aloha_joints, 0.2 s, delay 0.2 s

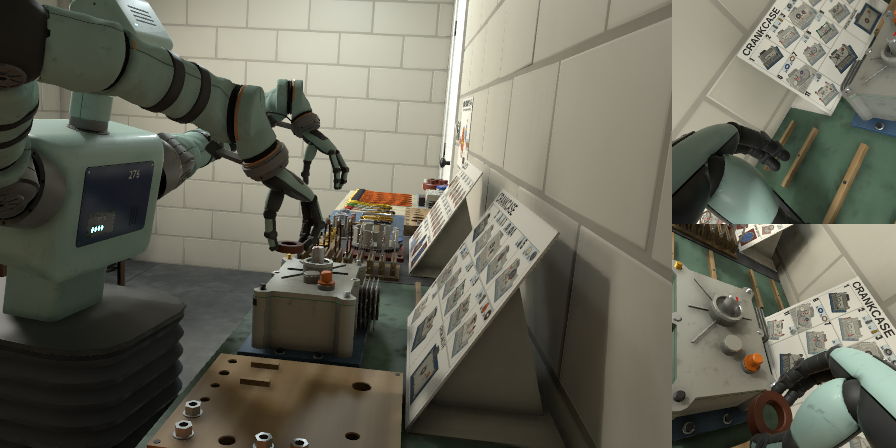R joints 128 69 -101 121 112 -50 44, 454 -71 1054, -2 -1 -100, 66 75 -2, 35, tips 13 15 105, 20 62 105, 6 62 105. L joints -32 93 71 129 125 -90 53, 365 360 1093, 0 0 -100, -98 19 0, 66, tips 13 0 105, 20 -79 106, 5 -78 105. Torso joints 203. Camera 741 -872 1241, -26 95 -18, 96 28 6
[-0.556, 1.627, 1.235, 2.254, 2.176, -1.563, 0.931, 0.82, 0.013, 0.000, 0.105, 0.020, -0.079, 0.106, 0.005, -0.078, 0.105, 2.241, 1.205, -1.768, 2.110, 1.956, -0.866, 0.765, 0.44, 0.013, 0.015, 0.105, 0.020, 0.062, 0.105, 0.006, 0.062, 0.105, 0.203]

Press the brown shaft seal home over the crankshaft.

[-0.556, 1.626, 1.233, 2.254, 2.174, -1.560, 0.930, 0.82, 0.013, 0.000, 0.105, 0.020, -0.079, 0.106, 0.006, -0.079, 0.105, 2.389, 0.830, -1.815, 2.001, 1.794, -0.898, 1.364, 0.26, 0.014, 0.024, 0.103, 0.019, 0.058, 0.105, 0.005, 0.058, 0.104, 0.204]
